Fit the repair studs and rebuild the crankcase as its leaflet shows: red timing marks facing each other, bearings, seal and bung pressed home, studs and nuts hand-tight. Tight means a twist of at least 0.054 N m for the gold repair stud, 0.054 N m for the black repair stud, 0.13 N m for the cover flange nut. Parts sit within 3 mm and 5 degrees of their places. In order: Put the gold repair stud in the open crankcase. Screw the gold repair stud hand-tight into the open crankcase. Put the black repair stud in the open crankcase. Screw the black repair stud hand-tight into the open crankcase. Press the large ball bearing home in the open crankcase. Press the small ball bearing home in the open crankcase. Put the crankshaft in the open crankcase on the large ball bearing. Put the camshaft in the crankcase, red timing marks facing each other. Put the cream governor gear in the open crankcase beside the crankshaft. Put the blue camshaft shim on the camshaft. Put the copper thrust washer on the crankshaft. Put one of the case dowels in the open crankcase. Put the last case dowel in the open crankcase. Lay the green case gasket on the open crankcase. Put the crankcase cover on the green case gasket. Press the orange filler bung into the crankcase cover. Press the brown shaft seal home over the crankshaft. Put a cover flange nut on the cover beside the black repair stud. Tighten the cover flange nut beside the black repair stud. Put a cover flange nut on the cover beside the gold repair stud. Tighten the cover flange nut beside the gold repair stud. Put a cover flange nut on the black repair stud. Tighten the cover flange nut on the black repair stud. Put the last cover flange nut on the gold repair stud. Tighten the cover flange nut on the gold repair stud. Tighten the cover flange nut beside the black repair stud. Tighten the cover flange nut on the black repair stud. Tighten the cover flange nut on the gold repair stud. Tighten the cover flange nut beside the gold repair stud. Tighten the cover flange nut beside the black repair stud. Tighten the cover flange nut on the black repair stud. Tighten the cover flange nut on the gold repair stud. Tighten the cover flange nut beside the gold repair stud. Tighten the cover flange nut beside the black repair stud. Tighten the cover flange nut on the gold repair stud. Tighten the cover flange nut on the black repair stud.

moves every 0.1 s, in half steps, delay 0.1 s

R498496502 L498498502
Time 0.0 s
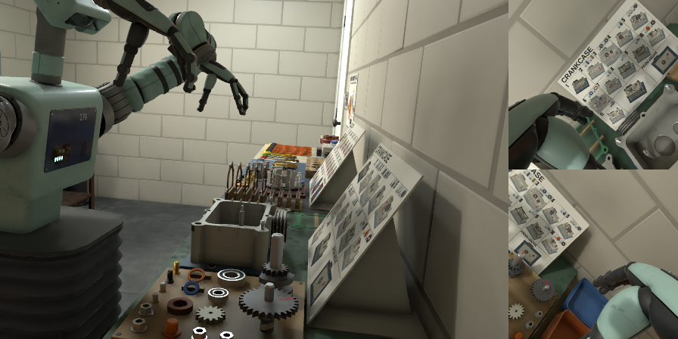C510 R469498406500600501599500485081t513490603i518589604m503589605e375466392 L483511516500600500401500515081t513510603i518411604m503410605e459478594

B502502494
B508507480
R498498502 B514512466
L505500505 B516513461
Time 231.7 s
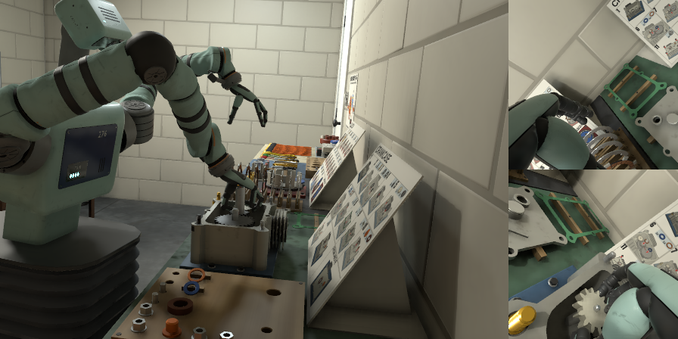C510 R498573517500600503599499512027t513512591i513567592m505538556e455488453 L496524589500600500401500511081t513510603i518411604m503410605e411496630

Rt500498500
Rm500499503
Rt500499500m500499504
R498492498m500500505
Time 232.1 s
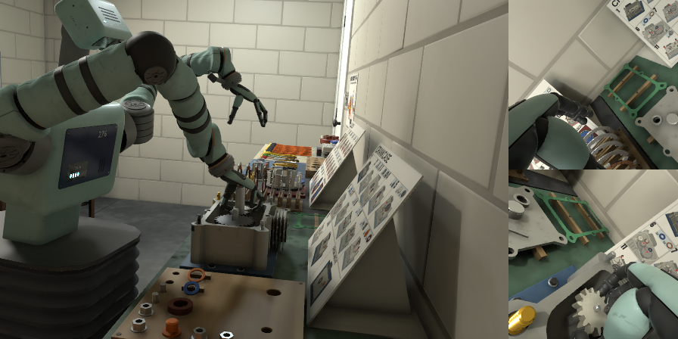C510 R498573517500600503599499512031t513510591i513570592m505537557e455488453 L496524589500600500401500511081t513510603i518411604m503410605e411496630

R498482498i500499500m500500504
R496470498
R496458500
R496458500m500500501
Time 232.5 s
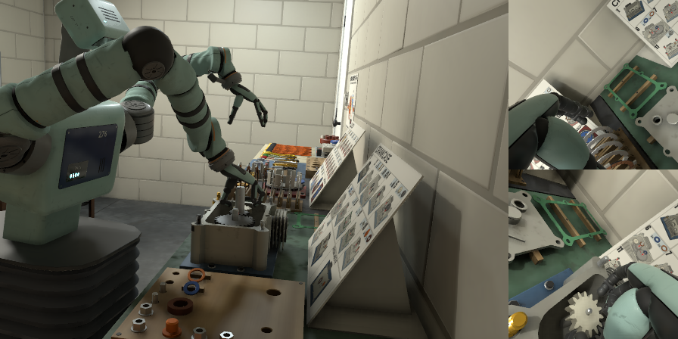C510 R498567517500600503599499512032t513509591i513569592m505537562e453484452 L496524589500600500401500511081t513510603i518411604m503410605e411496630

R498470498
R498484498
R498492500
hold
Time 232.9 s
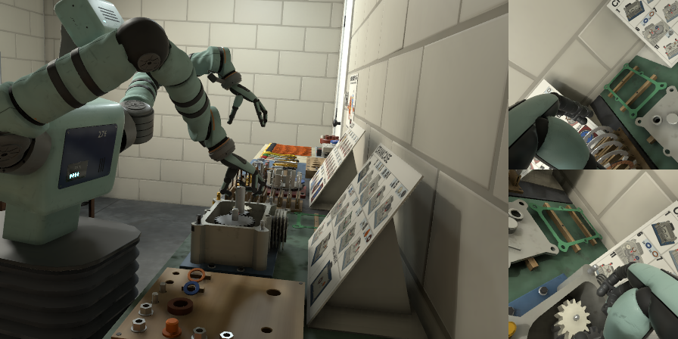C510 R498564517500600503599499512032t513509591i513569592m505537562e452482451 L496524589500600500401500511081t513510603i518411604m503410605e411496630

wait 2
Rt500500501i500501502m500500501
Rt501497506i500505507m500501510
Rt502491511i502513512m499511528
Rt500484512i504515511m498537540
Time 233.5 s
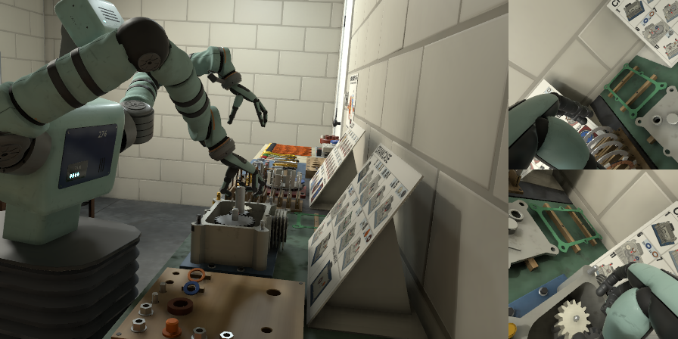C510 R498564517500600503599499512035t513507594i512573596m505536568e452482451 L496524589500600500401500511081t513510603i518411604m503410605e411496630

Rt500484507i504511506m499549533
Rt501490502i504504502m500538516
Rt499495499i502502499m500522501
Rm500510499
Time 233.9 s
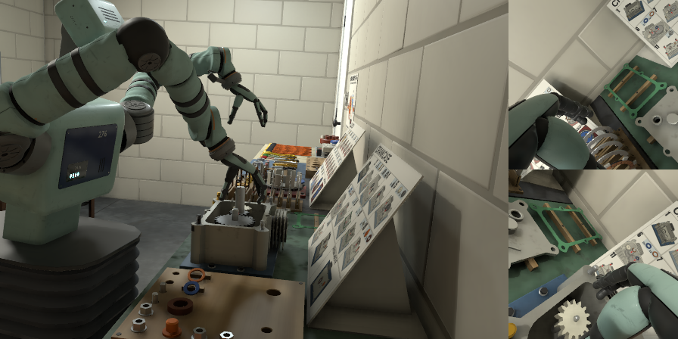C510 R498564517500600503599499512081t514491604i517587605m504582606e452482451 L496524589500600500401500511081t513510603i518411604m503410605e411496630

hold
hold
R498482496500500502500t500506501i500490501m500492500
R495470488502500502500t500512502i500484502m500488500
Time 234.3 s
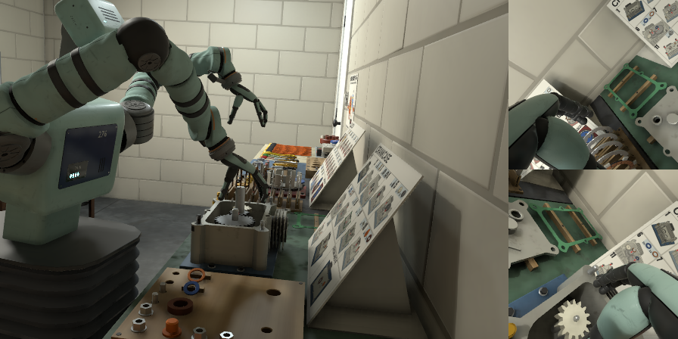C510 R498563517500600503599500512081t513489603i518588604m504589605e452482451 L496524589500600500401500511081t513510603i518411604m503410605e411496630

R489468457506500500500t500512501i500484501m500488500
R483472423512500499500t500513500i500487500m500488500
R479482399518500497500t500510500i500489500m500488500
R476494387518500497500t500511500i500495500m500488500e469506374
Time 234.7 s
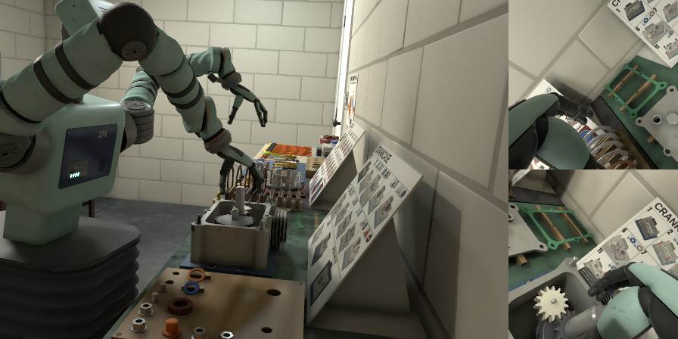C510 R495557506501600510599498512055t513504605i517570605m504574605e449479440 L496524589500600500401500511081t513510603i518411604m503410605e411496630

R474498385518500499500t500505500i500495500m500495500e457514373
R472500388518500499500t500504500m500495500e447526373
R472500388520502499500t500503500e431532372
R472498386520502499500t500504500e416538379
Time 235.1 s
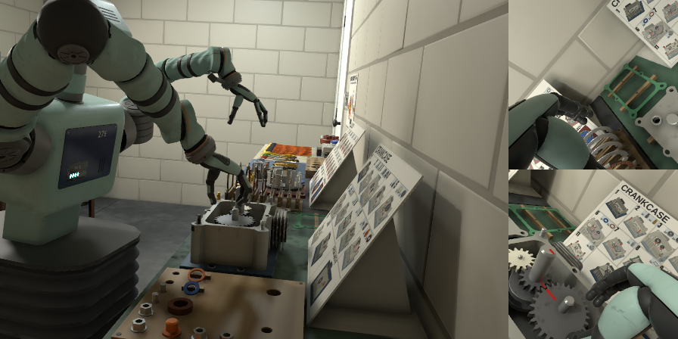C510 R490557481503597524599494511040t513511605i517564605m504565605e439482411 L496524589500600500401500511081t513510603i518411604m503410605e411496630

R472500382518500499500t500501500i500499500e400540393
R474500380518500499500t500505499i500496499m500498499
R476498381518500499500t500502500i501500500m499500500
R476498385518500499500i500501500
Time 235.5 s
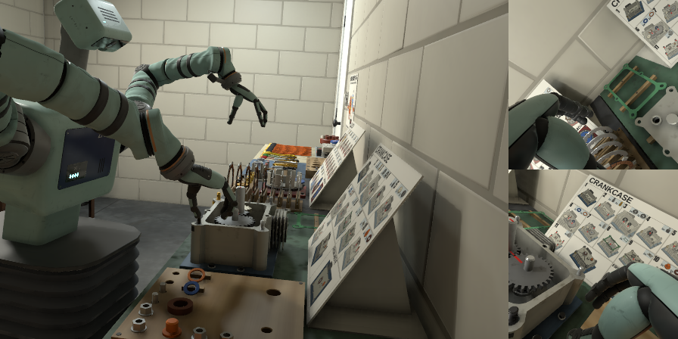C510 R484557456505592538599491510034t513515604i517561605m504562605e417490387 L496524589500600500401500511081t513510603i518411604m503410605e411496630

R479514395518502499500m500501500
R484534411516502499500
R490552439510500499500
R494564466504500500500
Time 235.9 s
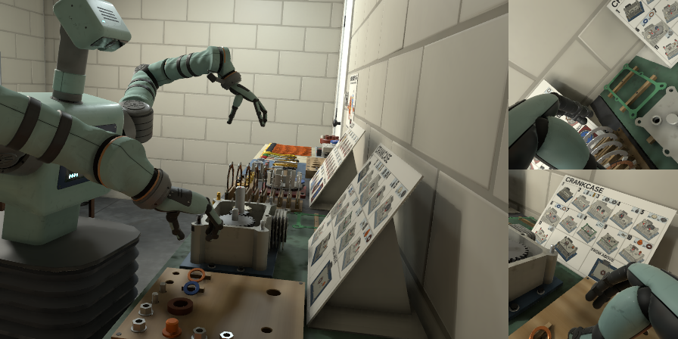C510 R480562435507586550599488507035t513516605i517563605m503563605e397497378 L496524588500600500401500511081t513510603i518411604m503410605e411496630

R495564484e511532489
R494556496e515536491
R494540498
R496524498
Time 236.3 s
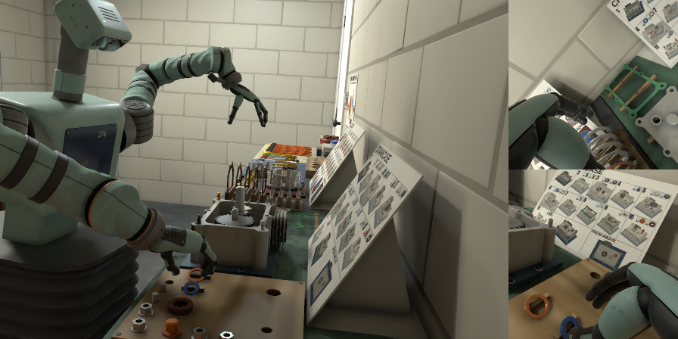C510 R479576432506586551599488508035t513516605i517563605m504563605e398504376 L496524588500600500401500511081t513510603i518411604m503410605e411496630

R498510500
hold
hold
hold
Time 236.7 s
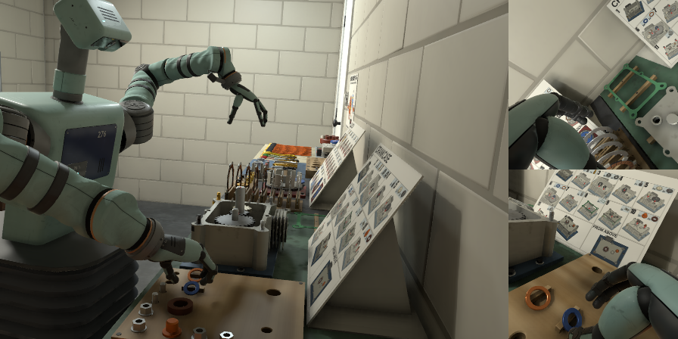C510 R479578432506586550599488508035t513516605i517563605m504563605e399507375 L496524589500600500401500511081t513510603i518411604m503410605e411496630

hold
R498504504
R499514508500500498500
R499518512
R499518512
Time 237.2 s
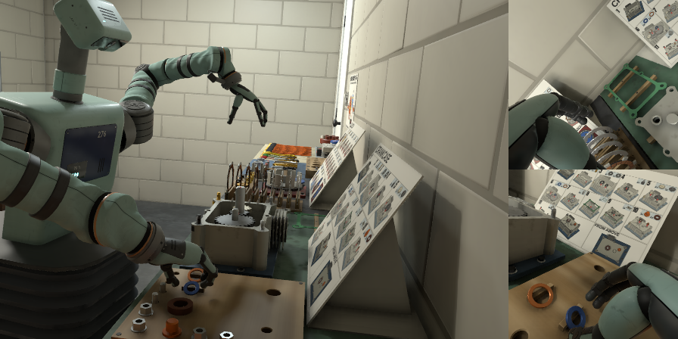C510 R479581433507586550599488508035t513516605i517563605m504563605e399509375 L496524589500600500401500511081t513510603i518411604m503410605e411496630

R499512508
R498506504
hold
hold
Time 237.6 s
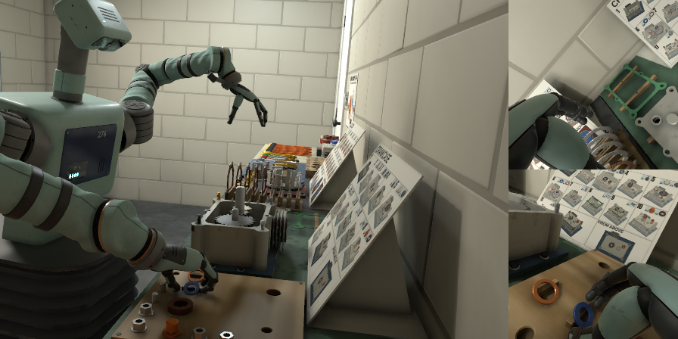C510 R479583435507586550599488508034t513516605i517563605m504563605e400514374 L496524588500600500401500511081t513510603i518411604m503410605e411496630

hold
R500500502504500498500t499499500
R500498502506500496500
Rt499499500
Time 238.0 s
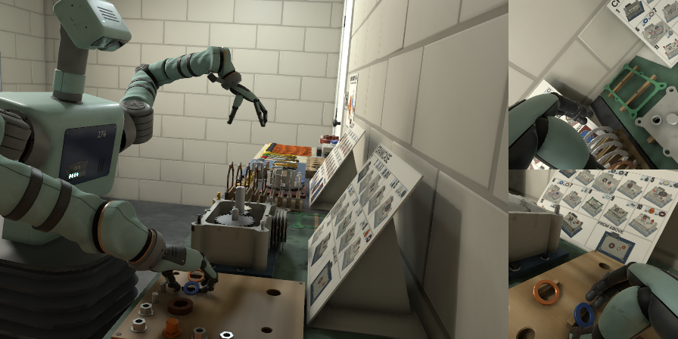C510 R480583435508585552599487507035t513516605i517563605m504563605e400514374 L496524589500600500401500511081t513510603i518411604m503410605e411496630

hold
Rt499499500
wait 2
R500500502500498502500
R500500502498496504500
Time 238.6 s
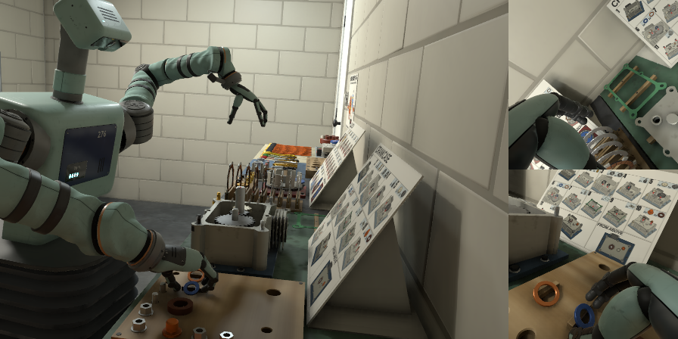C510 R480583435508585553599486507035t513515605i517563605m504563605e400515374 L496524589500600500401500511081t513510603i518411604m503410605e411496630

hold
hold
hold
R498500498t499502500i500498500m500498500
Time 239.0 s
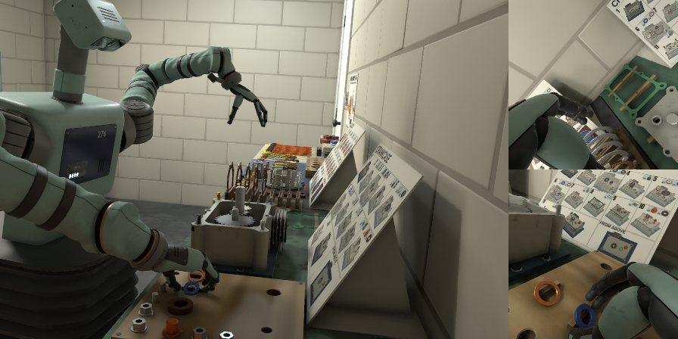C510 R480583436506585552599488509035t513515604i517563605m504563605e402513375 L496524589500600500401500511081t513510603i518411604m503410605e411496630

R496500496t500505500i500496500m500496500
Ri500496500
Rt499505500i500496500m499500500
Rt499504500i500496500
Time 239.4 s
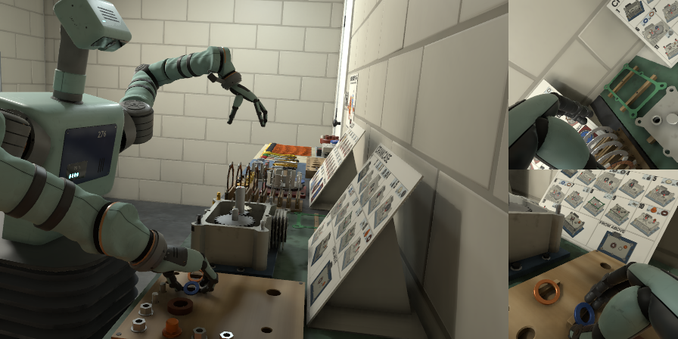C510 R480584435506585552599488509030t514519605i518560605m504562605e402512374 L496524589500600500401500511081t513510603i518411604m503410605e411496630

Rt499504500i500496500m500501500
Rt499504500i500495500
Rt500505500i500494500
Rt500502499i500497499m500498499
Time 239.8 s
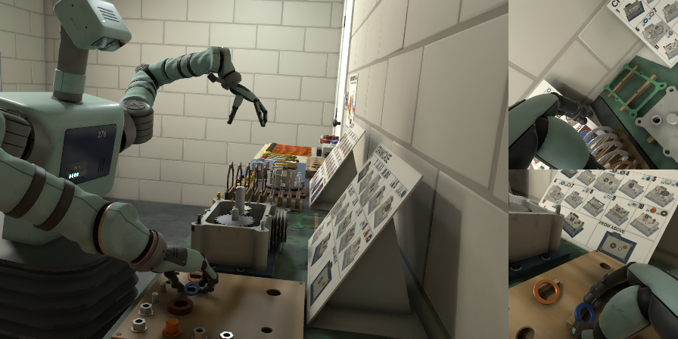C510 R480584435506585552599488509026t513522605i518558606m503563605e401513374 L496524589500600500401500511081t513510603i518411604m503410605e411496630

R498500502502502498500t501506498i500495498m500497499
R496500500502504494500t501507498i499494498
R496498498t501508498m500498500
hold
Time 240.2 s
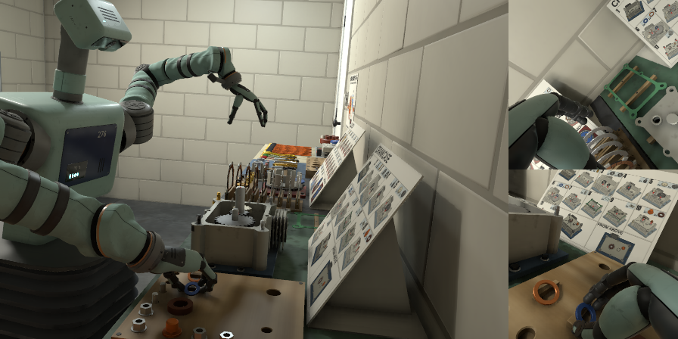C510 R479584435509585553599485507022t513524604i518557605m503560604e399515374 L496524589500600500401500511081t513510603i518411604m503410605e411496630

Rt500505499
Rm500497499
Rt500505499
hold
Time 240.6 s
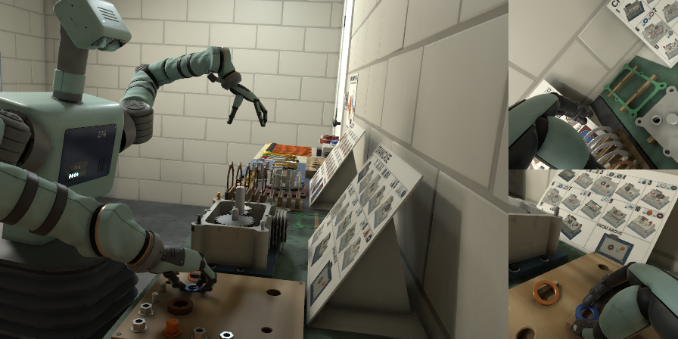C510 R480583435509585553599485507020t513525604i517555605m503560604e399516373 L496524589500600500401500511081t513510603i518411604m503410605e411496630

hold
Ri499502500
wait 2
Ri499502500
hold
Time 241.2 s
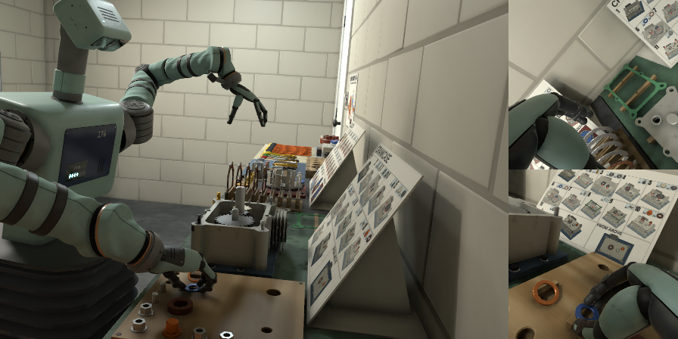C510 R479583435509585553599485507020t513526604i516556604m503560605e399516373 L496524589500600500401500511081t513510603i518411604m503410605e411496630

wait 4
R500498500
R500496500
R504496500i501503500
R506496498
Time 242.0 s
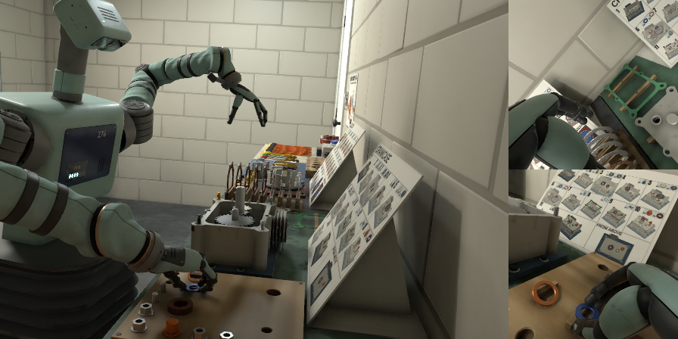C510 R480583435509585553599485507020t513526604i516557604m503561605e399516374 L496524588500600500401500511081t513510603i518411604m503410605e411496630

R508496497
R508496499i501503500
R506496500i500503500
R504498500i500504500
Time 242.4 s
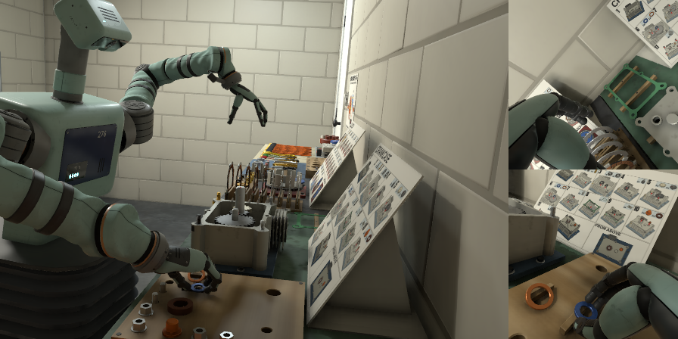C510 R482583435509585553599485507021t513527604i517560604m503561605e401515374 L496524588500600500401500511081t513510603i518411604m503410605e411496630

hold
R500496500
hold
hold
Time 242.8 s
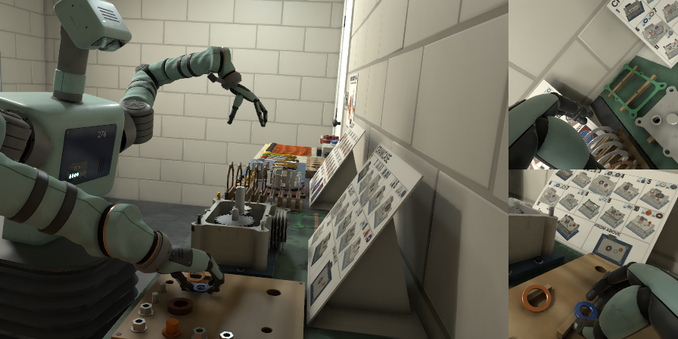C510 R483583434509585553599485507023t514527604i517564604m503561605e402515374 L496524588500600500401500511081t513510603i518411604m503410605e411496630

hold
hold
R498498502
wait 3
R498498504482492501500
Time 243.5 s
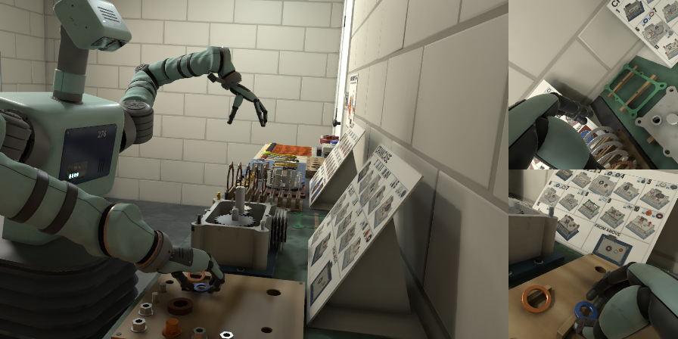C510 R483583435509585553599485507023t513527604i517564604m503561605e402515374 L496524588500600500401500511081t513510603i518411604m503410605e411496630

R498498506462484501500
R499498510450478501500
R499498512446476504500
R499496512448478504500
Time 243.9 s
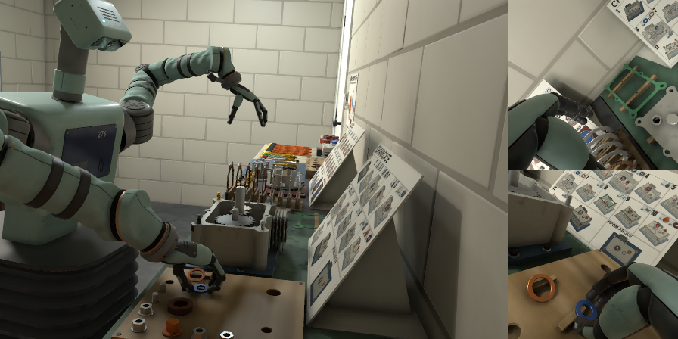C510 R483584435504595532597489521023t514527604i517564604m503561605e407510376 L496524588500600500401500511081t513510603i518411604m503410605e411496630

R497496510456482501500e544474523
R496498504474490500500e527484514
hold
hold
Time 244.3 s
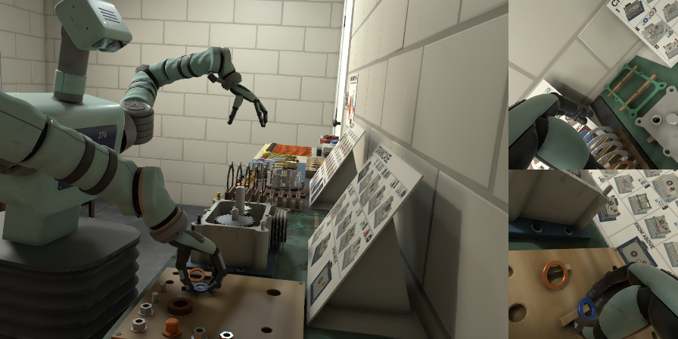C510 R483584436500600501594500535023t514527604i517564604m503561605e415506380 L496524589500600500401500511081t513510603i518411604m503410605e411497630

R498498500500500500500
hold
Rt499497501i500500501m500500501
Rt500501500i500498501m500499500
